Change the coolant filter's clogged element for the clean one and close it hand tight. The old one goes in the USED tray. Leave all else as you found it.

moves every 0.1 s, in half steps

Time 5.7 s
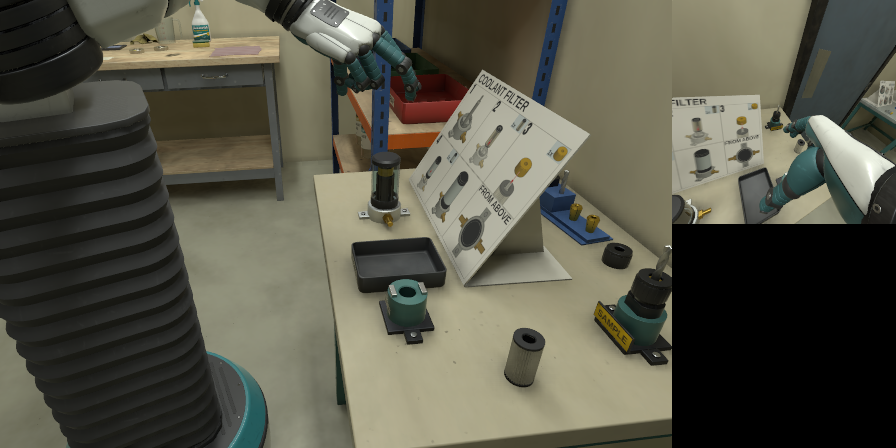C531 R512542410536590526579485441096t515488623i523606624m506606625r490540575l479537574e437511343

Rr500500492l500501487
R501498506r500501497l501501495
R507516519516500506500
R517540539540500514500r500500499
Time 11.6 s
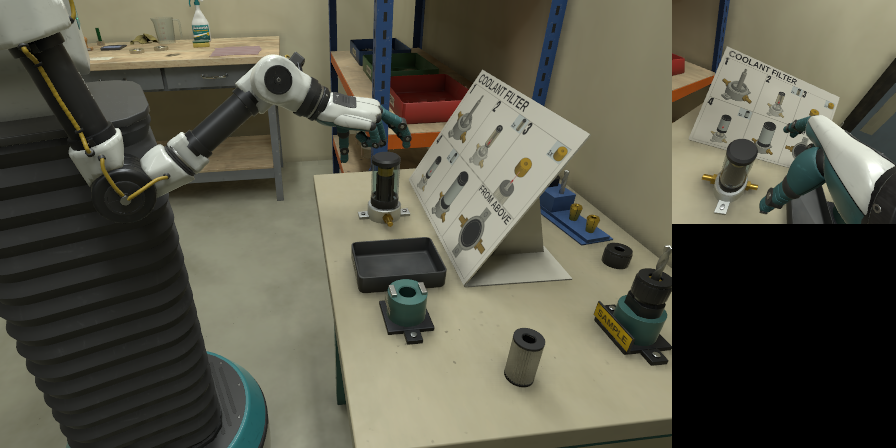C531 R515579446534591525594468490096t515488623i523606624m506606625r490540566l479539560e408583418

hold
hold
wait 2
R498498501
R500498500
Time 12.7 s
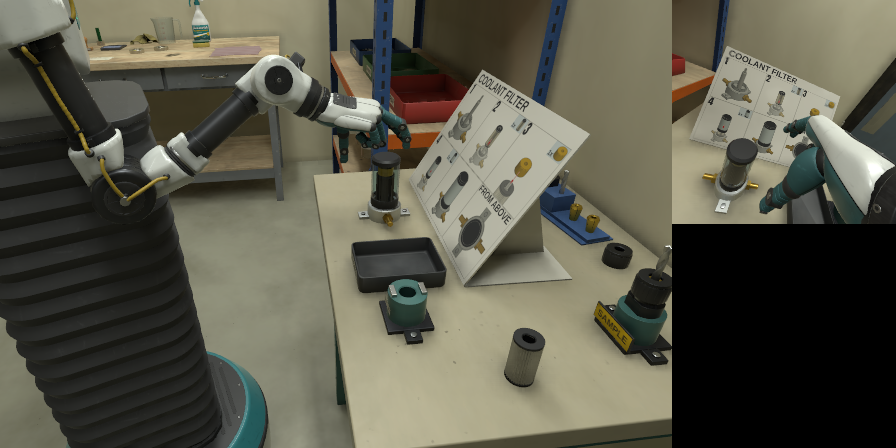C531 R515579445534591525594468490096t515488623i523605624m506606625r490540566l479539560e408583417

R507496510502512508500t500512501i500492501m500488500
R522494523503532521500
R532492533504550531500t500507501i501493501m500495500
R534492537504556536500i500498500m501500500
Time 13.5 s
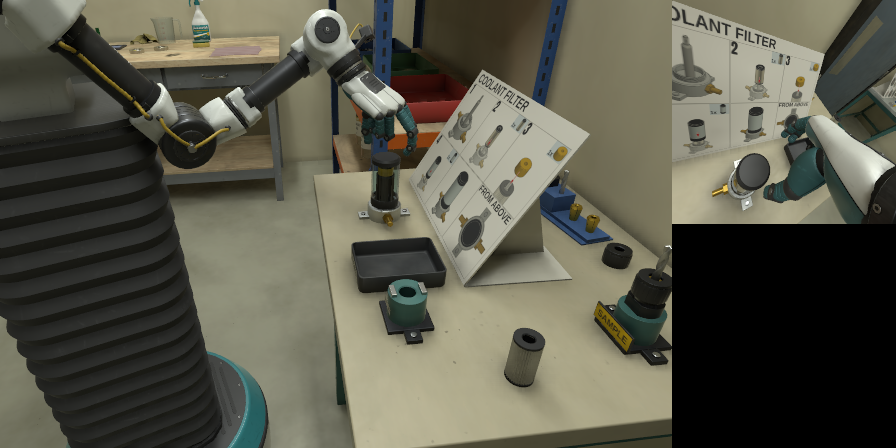C531 R522579454510599512576500435075t515503625i524593626m506593625r490540565l479539559e428570444

R505510538488562521500
R503520543486562518500m500502500
R503534539489560514500
R502550528492554511500
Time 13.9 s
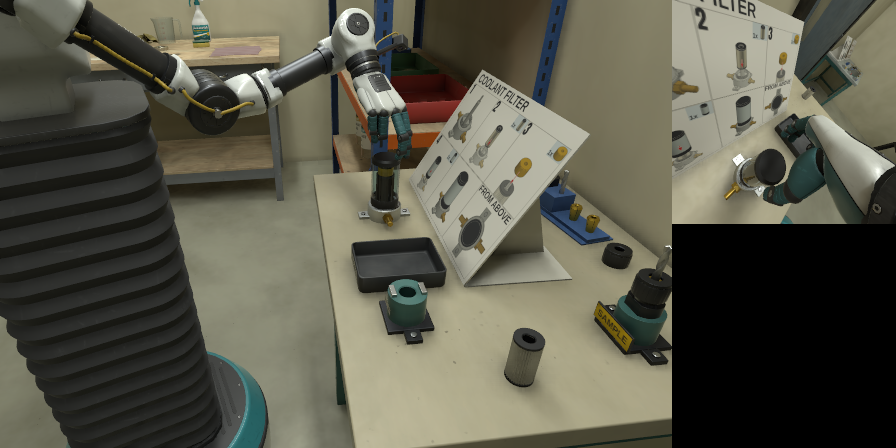C531 R523585461502600502543501410080t515500624i524594626m506594625r490540566l479539560e438558453

R500556513496544506500
R497548504498532501500
R496530500500520500500
R496514500
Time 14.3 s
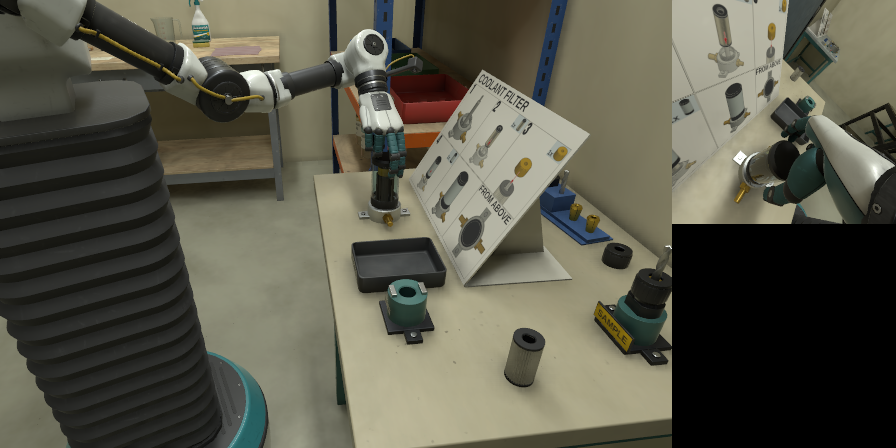C531 R523594462500600500524500403080t515499624i524594626m506594625r490540566l479539560e443552455

hold
hold
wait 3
R494494501t500508500i500495500m500493500
R491492500t500513500i500490500m500488500
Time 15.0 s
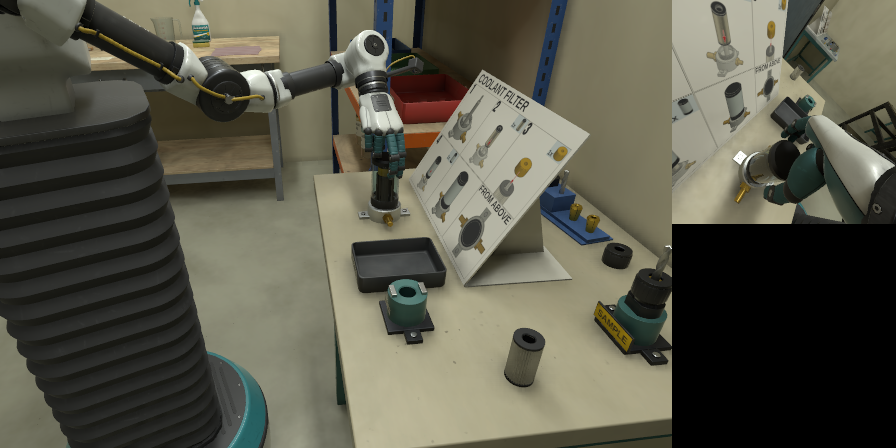C531 R523593462500600500524500403072t515504624i523591626m506590625r490540566l479539560e443552455

Rt500513500i500490500m500488500
R496494500t500512500i500490500m500488500
Rt500511500i500490500m500489500
Rt500498500i500489500m500500499
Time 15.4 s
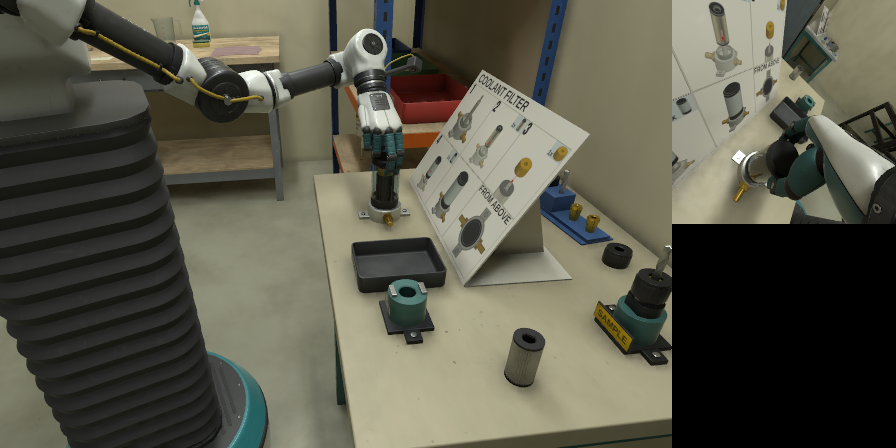C531 R523593462500600500524500403053t515513625i524580626m506580626r490540566l479539560e443553455

Rt501515498i500495499m500492498r500500499l500500499
Rt503533492i499488497m500485495r500500497l500500497
Rt504547485i498482496m499479493l501500497
Rt504544485i498481496r500500497
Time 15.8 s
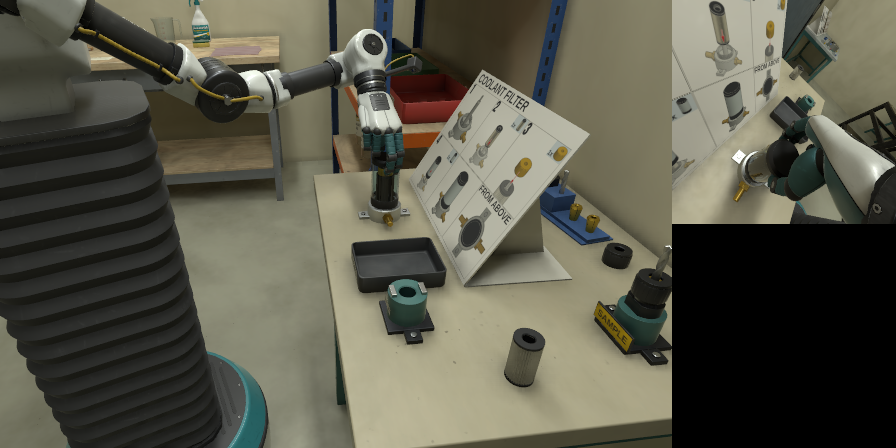C531 R523593462500600500524500403050t515515624i524580625m506580625r490540563l479539557e443553455

R498494501499500498500t504546484i498477495m500475492r500500497l501501498
R497494499l501500498
Rr500500497l500500498
R497494499r500500497l500500498
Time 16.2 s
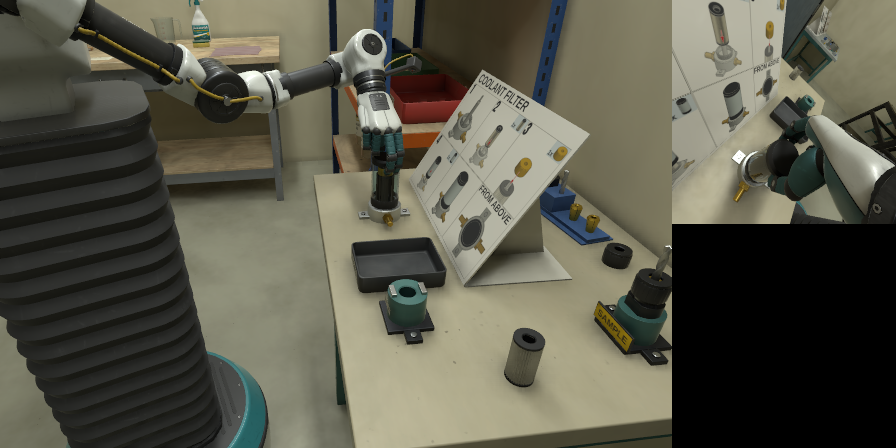C531 R523593462500600500524500403050t515515624i524579625m506579625r490540560l479540555e443553455

Rt504544485i497478496m499476493l500500498
hold
Rt504542486i497479496m499477493r500501498l500501498
R497494499498492501500t504541487i498480496m500478493
R497494499498480501500
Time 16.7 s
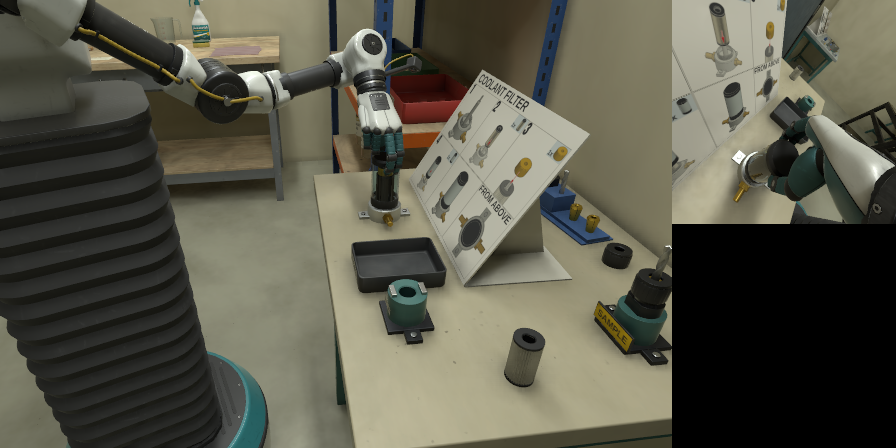C531 R523593462500600500526500403050t515514624i524579625m506579625r490541557l479541552e442553455

R497494499499460498500t503540488m500479494r499501499l500501499
R498494501501438497500i498481496
R499494503499418498500
R502494504499400498500t495540487m501481494r500502499
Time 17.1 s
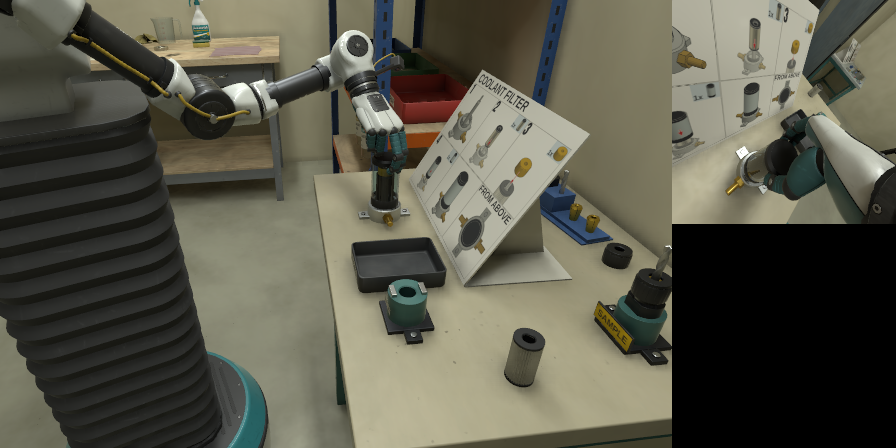C531 R522593461500600500558501418050t521514625i522579625m505577625r490541556l478542551e435561452

R499494503499390498500
R499494503499386498500
R498494501499386498500
R497494499499388498500
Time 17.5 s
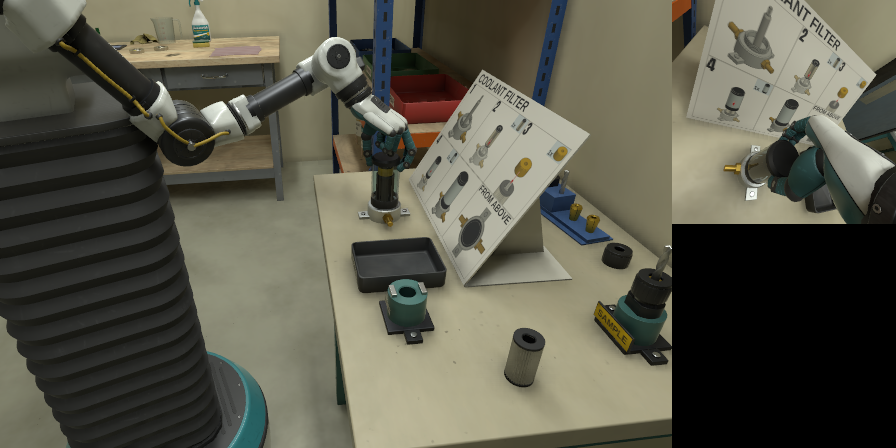C531 R523593462500600500597500478050t514514624i523579625m506579625r490543556l478542551e427570444

R497494499500388500500
R497494499500388500500
R497494499500388500500
R497494499502388499500
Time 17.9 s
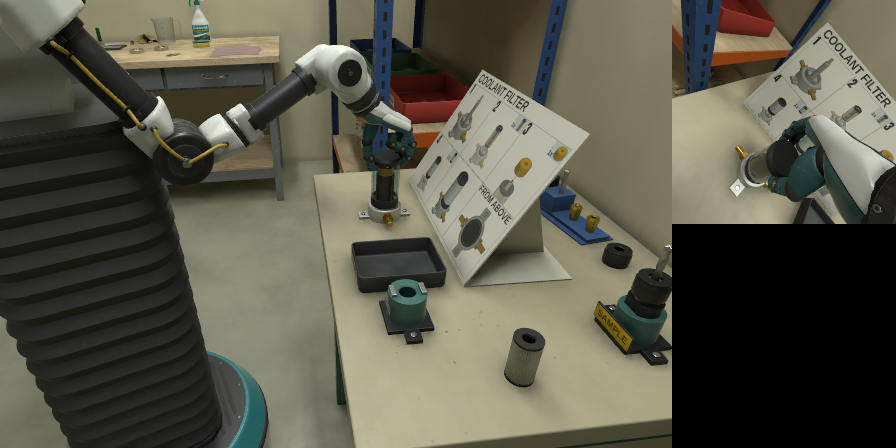C531 R523593462500600499587500549050t514514624i524579625m506579625r490543556l478542551e431573430

R497494499501388502500
R497496499501388502500
R498496501501388502500
R497494499501390502500
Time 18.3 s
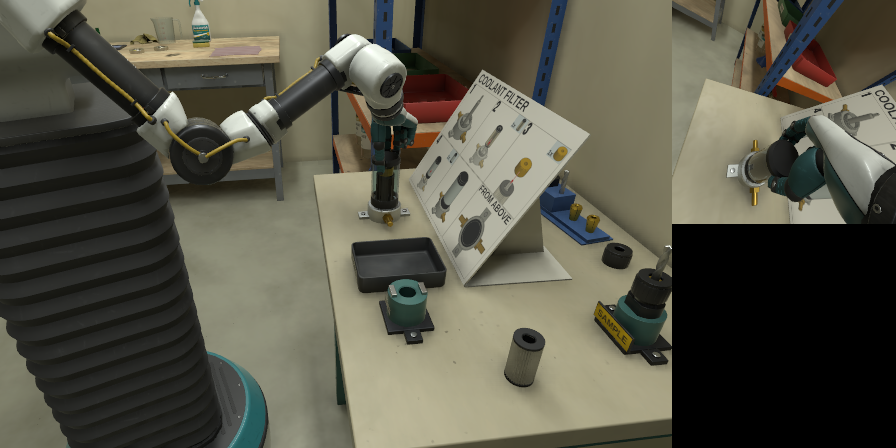C531 R523593462501600499530501595050t514514624i524579625m506579625r490543556l478542551e444567420

R498494501501392502500
R498496501501394502500
R498494501501410502500
R497494499501446502500
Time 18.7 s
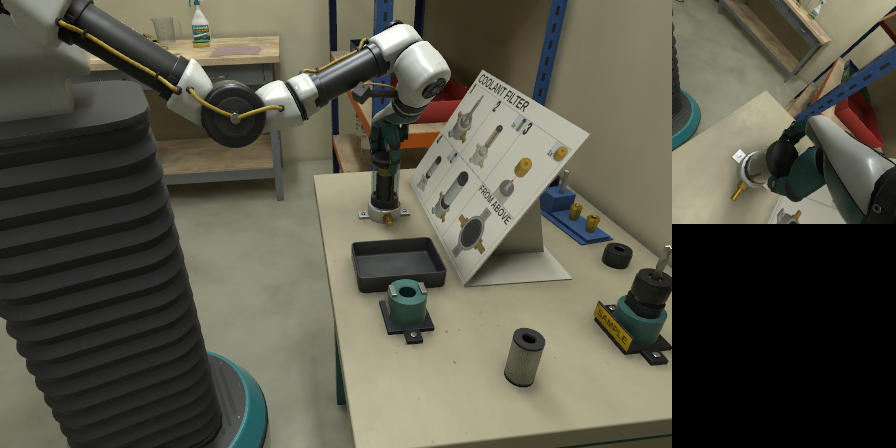C531 R523593462501600500464500593050t515514624i524579625m506579625r490543556l478542551e458552425

hold
R496494500498496501500
hold
hold
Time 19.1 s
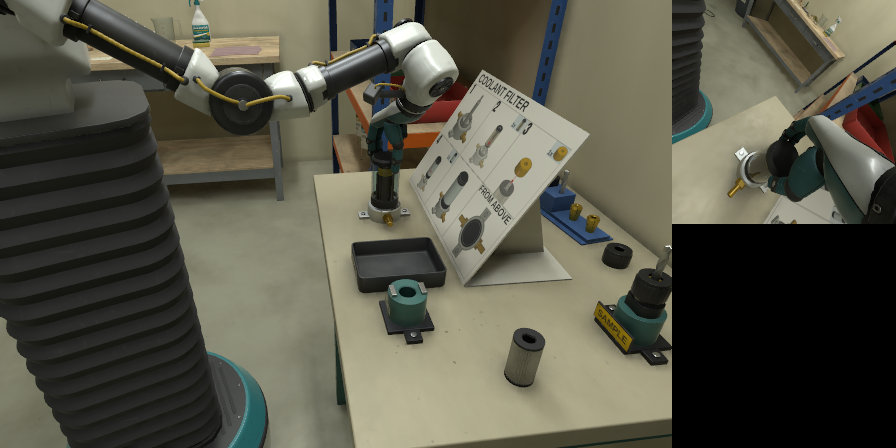C531 R523593462501600500455500589050t515514624i524579625m506579625r490543556l478542551e459550427

R498494501499504503500t501534491i499484497m500482495
R498494501500508500500t500515498i499493499m500492498
R498494501500522500500t500499500i500501500m500501500
R497496499500540500500t500497500i499503500m500502500
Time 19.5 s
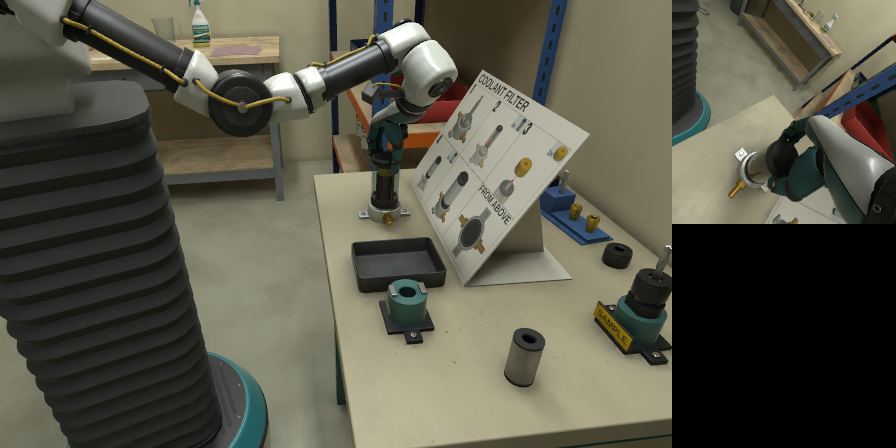C531 R523593462500600500461500592052t515513624i524580625m506580626r490543556l478542551e458551426

R497496499500572500500t500496500i499504500m500504500
R497498499500598500500t500490499i499511500m500510500r500499504l500499503
R494498501500614500500t501493500r500499503
R495498503500618500500t500497500i500503500m500503500r500498506l501498506
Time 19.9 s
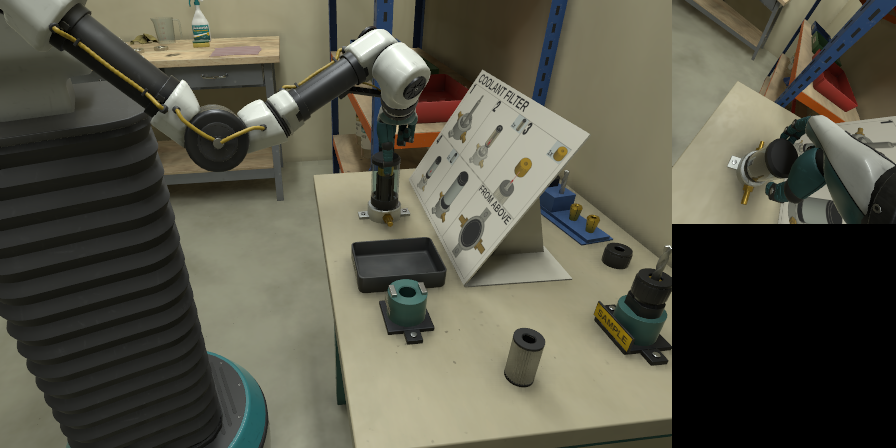C531 R523592461500600500517500599071t515504624i523590625m506589626r490542558l478541553e447564419

R495496504500620500500i500497500m500498500r500499504
R497498504500618500500t500502500r500500504l500500503
R496498502500618500500r500500503l500500502
R496500502499620498500l500500502
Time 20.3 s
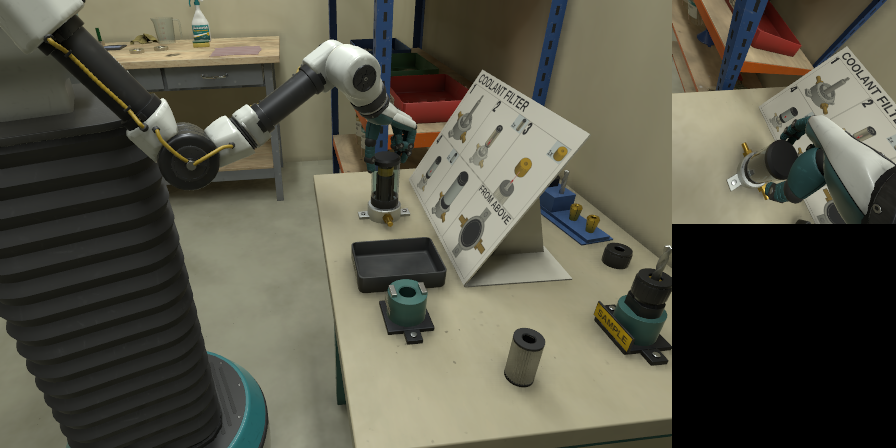C531 R523592462499600501582500557067t515505624i523588625m506588626r490541564l478540558e433573427

R498498501497620499500r500500502
R496500502498618501500r500500502
R496498502498620501500r500499501
R496498502496620502500
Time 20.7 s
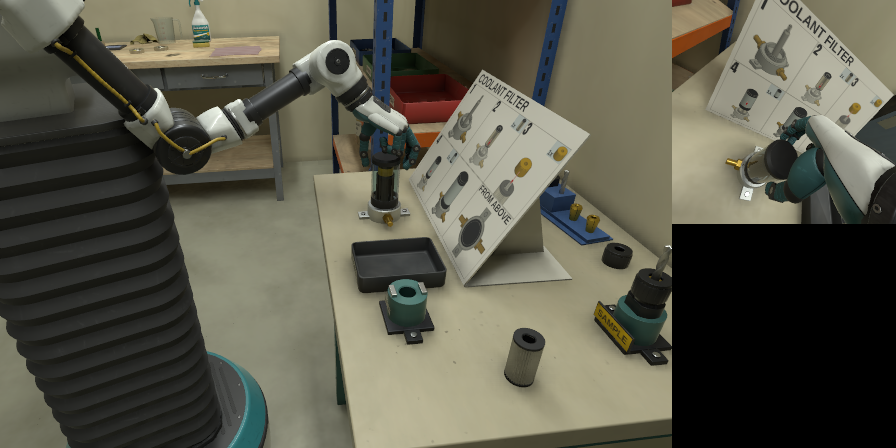C531 R523592461500600502598500481067t515506624i523588625m506587626r490541566l478539559e427571443

R497496504496620502500
R497498504496620502500
R497498504498620501500
R498496501498612501500
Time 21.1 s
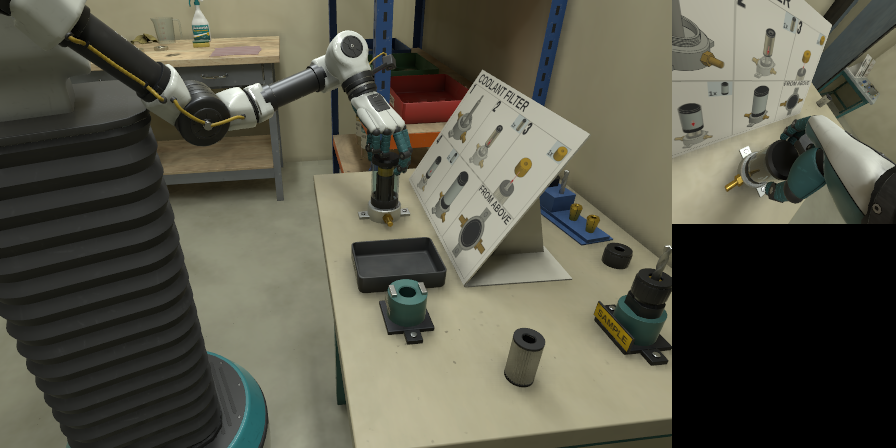C531 R523593462500600501555501417067t515506624i523588625m506587626r490540566l478539559e436560452

R497494499498576501500
hold
hold
hold
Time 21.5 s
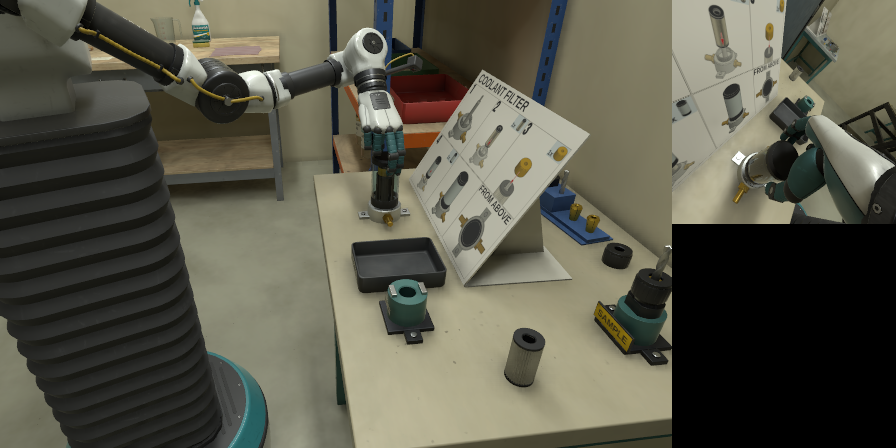C531 R523592462500600500525500403067t515506624i523588625m506587626r490540566l478539559e443553455

hold
hold
hold
R497498504
hold
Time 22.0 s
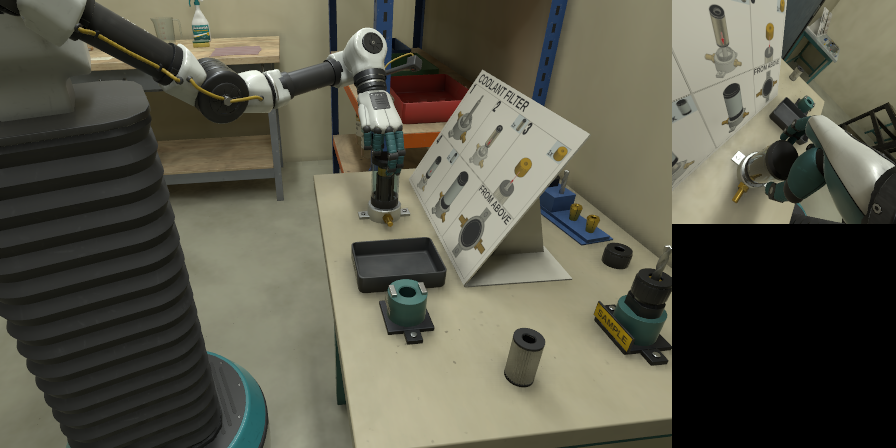C531 R523592462500600500525500403067t515506624i523588625m506587626r490540566l478539559e443553455

R496498502
hold
hold
R498496501500496500500t500513500i500488500m500488500
R498496501499490498500
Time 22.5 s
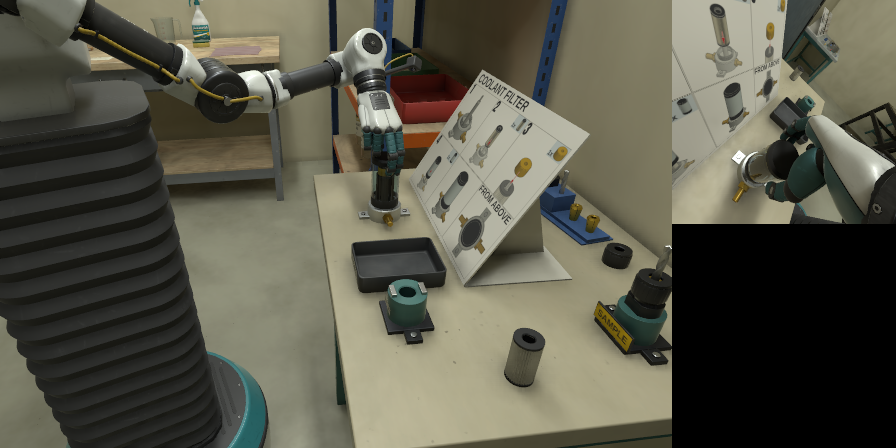C531 R523593462500600500526500403061t515509624i523585626m506585626r490540566l478539559e443553455

R496496502499472498500t500512500i500489500m500488499
R496498502500450500500t500504500i500500499m500498499
R496498502500420500500t501515498i500495499m500494498r500501498l501500498
R496498502500398500500t501525496i499490499m500489497r500500497
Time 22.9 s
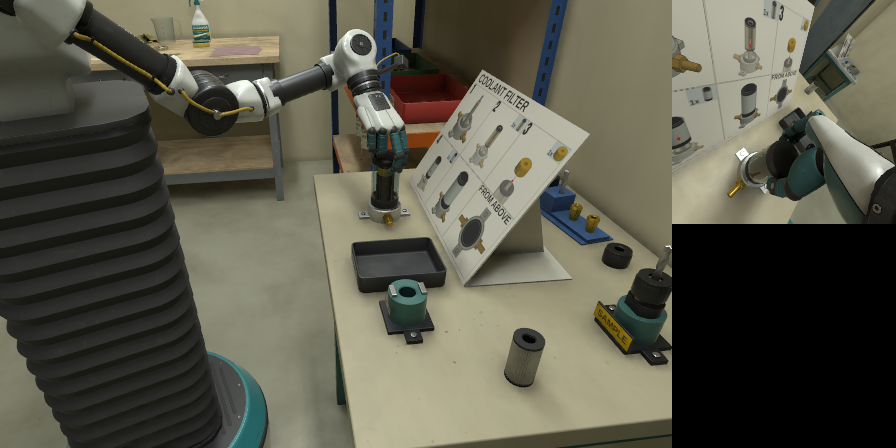C531 R523593462500600500554500416053t515512624i523580625m506580626r490540565l479539559e436560453

R496496500499386498500t501526495i499488499m500488497r500500497l501500497
R497496499499384498500t501527494i499486498m500485496r500500497
R497498499499386498500t501527495r500500497l500500498
R498496501500384500500t500526495i499486498r500500497l500500498
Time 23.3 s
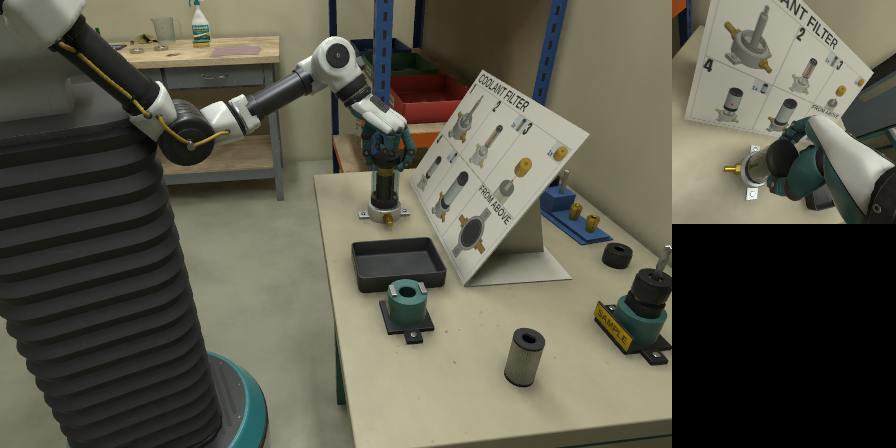C531 R523593462500600500597500476051t516514624i524580625m506580625r490540561l479539556e427570444

R498496501500382500500r500500497l500501498
R498498501500382500500
R498498501500382500500t500527494r500501497l500501498
R498498501500384500500
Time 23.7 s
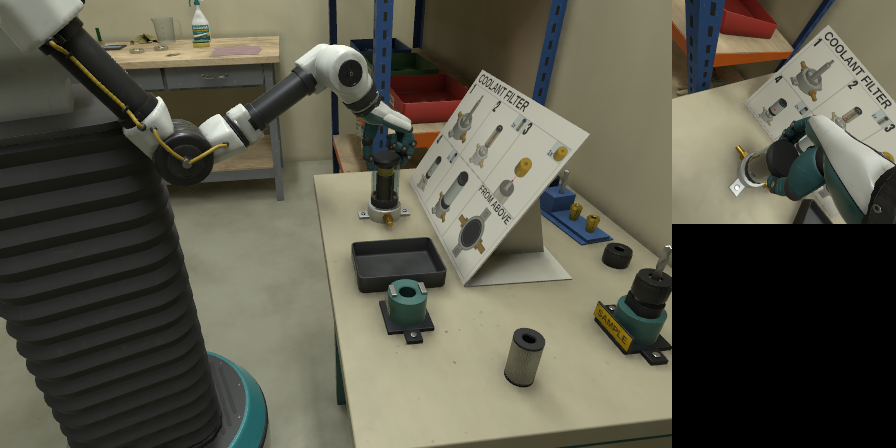C531 R523593462500600499586500551051t516514624i524579625m506579625r490540558l479541553e432573430

R498498501500384500500
R498498501501382502500r499501499l500501499
R498498501501382502500
R498496501501384502500
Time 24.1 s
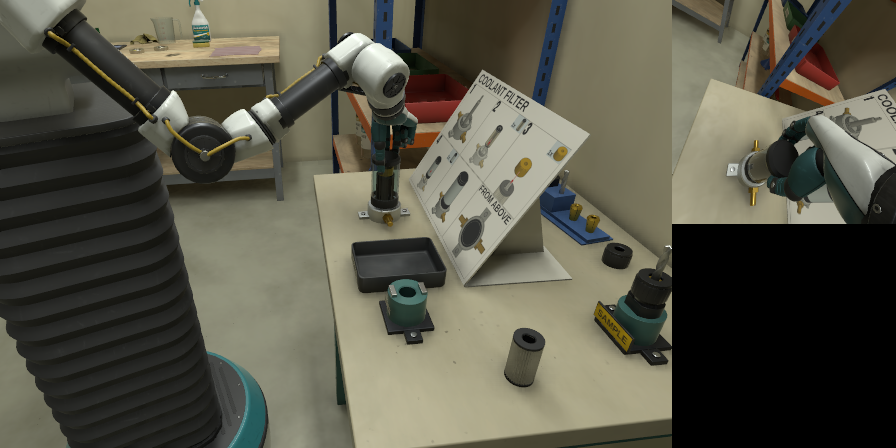C531 R523593462501600499526501597051t516514624i524579625m506579625r490541557l478542552e445566420

R498496501501388502500m500486497r500502499l500500499
R498496501499396503500
R498496501501424502500
R498496501501460502500
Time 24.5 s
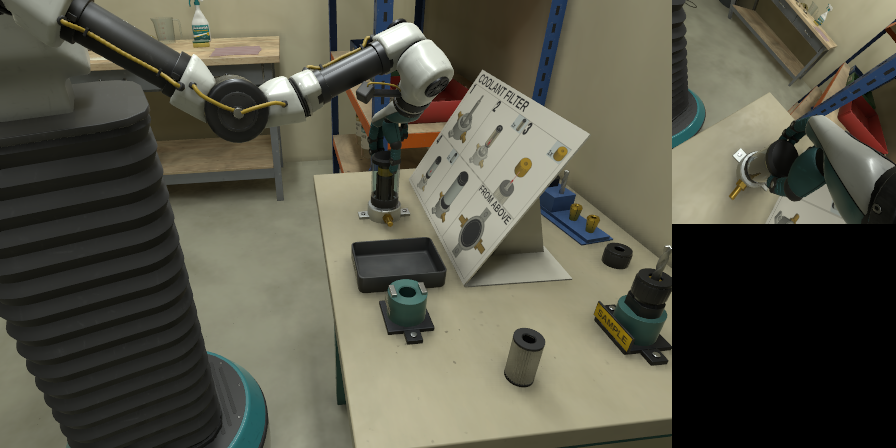C531 R523592462501600500460500592051t516514624i524579625m506579625r490543556l478542551e458551426

hold
hold
R496496502498506501500t498525495i498488498m500488497
R498498501498512501500t499511499i499495500m500494499
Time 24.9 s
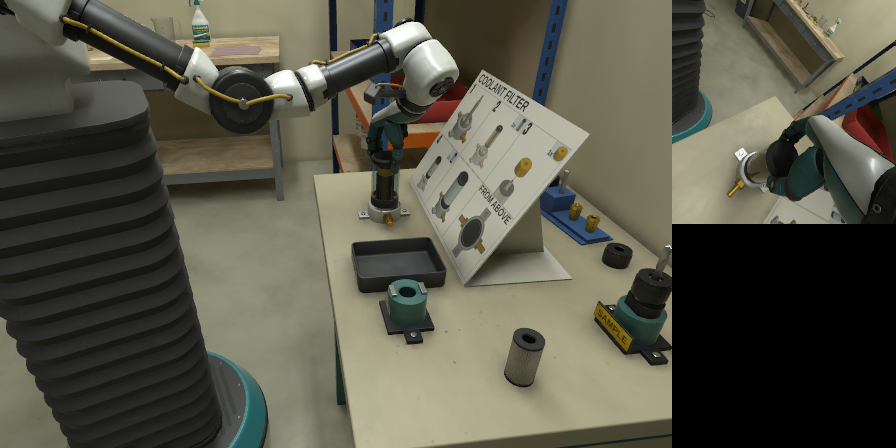C531 R523592462501600500456500590051t516514624i524579625m507579625r490543556l478542551e459550427

R498498501498530501500t500499500i500501500m500501500
R498498501499550503500t501498500i500503500m500503500
R497498499499580503500t500496500i500504500m500504500
R497498499501602502500t500493500i500508500m500508500r500499502l500499501
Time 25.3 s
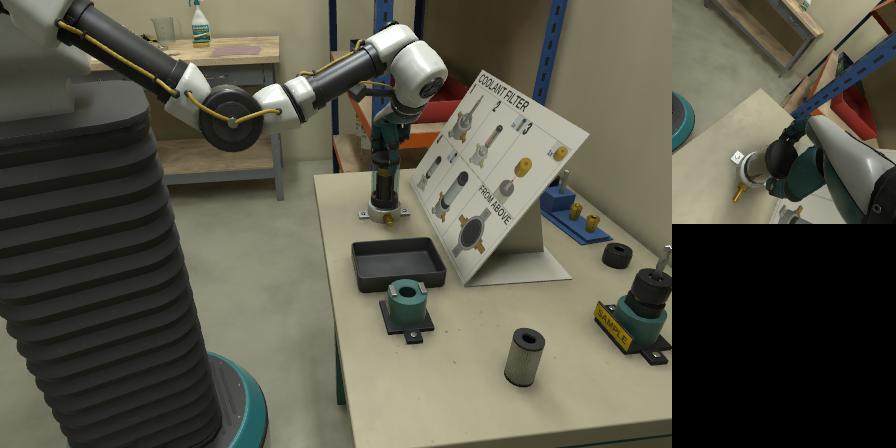C531 R523593462500600500486500599057t516510624i524582625m507582625r490543556l478542551e454557422

R496496500500614500500i500505500m500505500r500498506l501498506
R495496503500618500500t499497500r500499504l500499504
R495496503499618498500t499500500i499500500r500497504l501499503
R497498504499616498500t499501500r500498504l500500502
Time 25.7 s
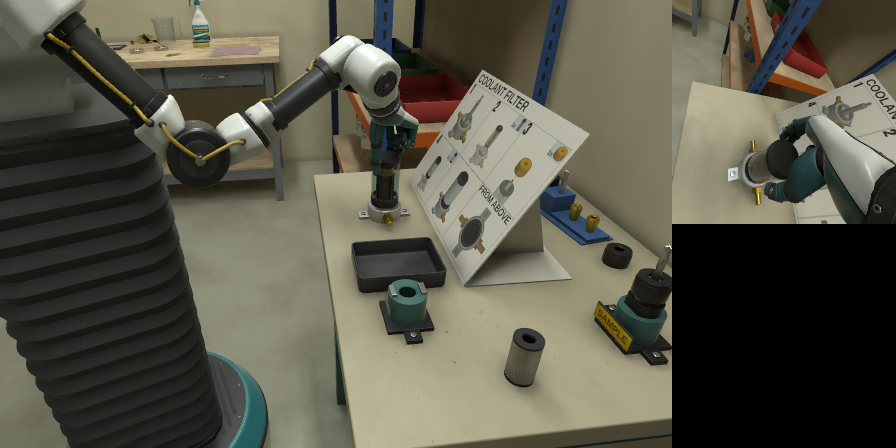C531 R523592462500600500558500582067t515505624i524587625m507587626r490541561l478540555e439570422

R499498503499618498500
R498498501500616500500t500501500l500500502
R498498501498616501500r500500502
R498498501498616501500l501500502
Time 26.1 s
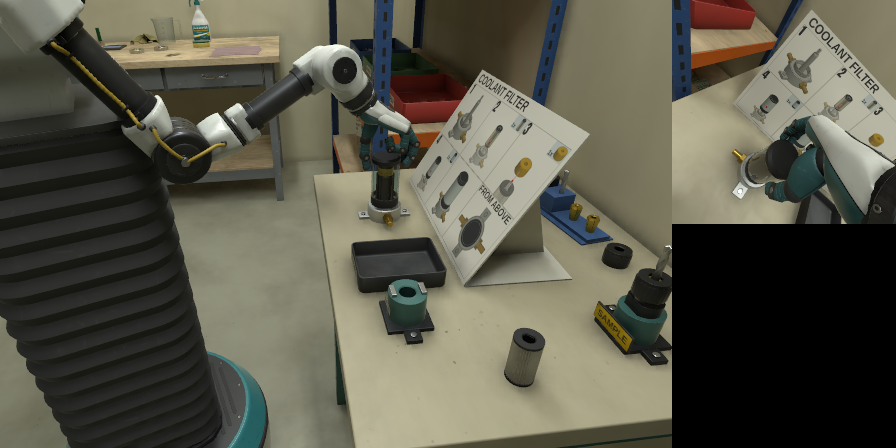C531 R523593462500600501598500517067t515506624i523587625m507587626r490539565l478539558e428573436

R497496504496618500500r500501501
R496498502496618500500r500501501
R497496504498616501500
R499496503498616501500l500499501
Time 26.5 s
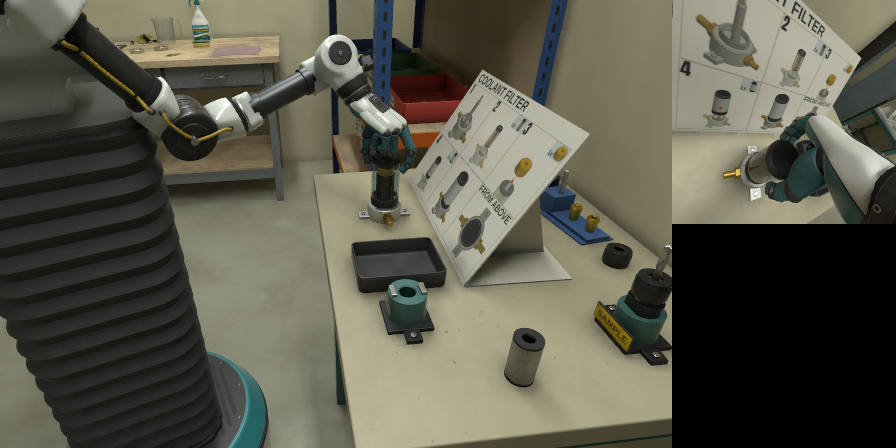C531 R523593462500600501582500443066t515506624i523587625m507587626r490540566l479540559e429567449

R499494503498618501500
R496494502498610501500
R496494500498572501500
R495494498498534501500
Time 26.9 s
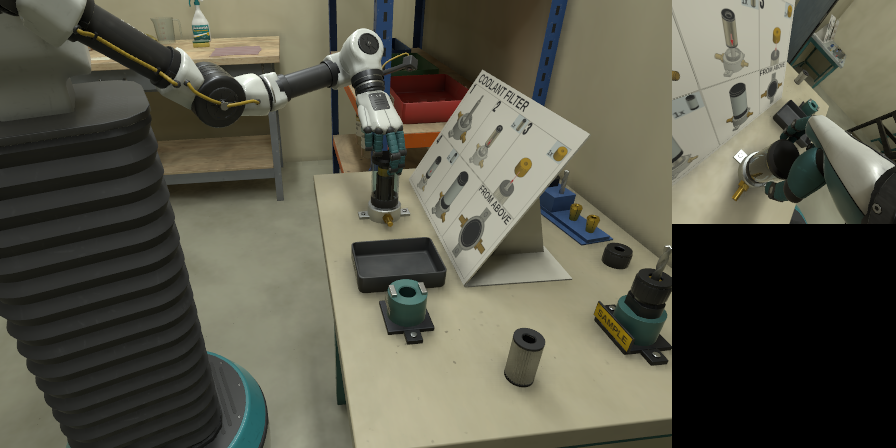C531 R523593462501600500527500404066t515506624i523587625m507587626r490540566l478539560e442554455

hold
hold
R498496501
hold
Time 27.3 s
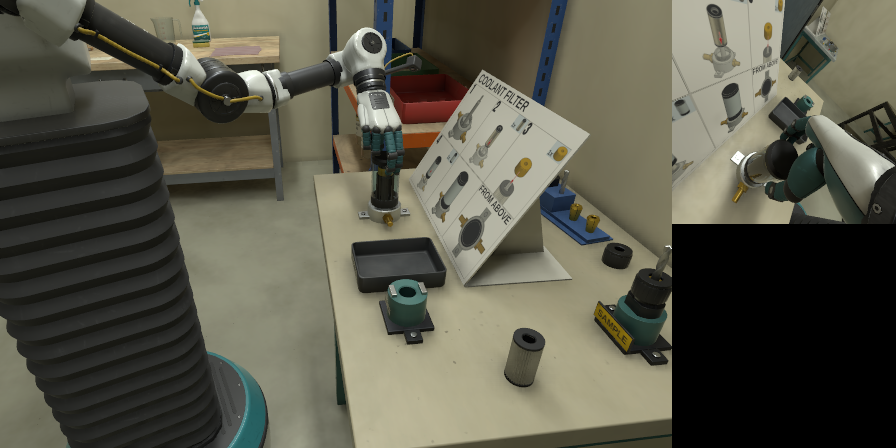C531 R522592462500600500524500403066t515506624i523587625m507587626r490540566l478539560e443553455

R499498503500496500500t500512500i500488500m500488500
R498498501500492500500
R496496502500480500500t500512500i500489500m500488500
R496496502500462500500t500504500i500499500m500498499
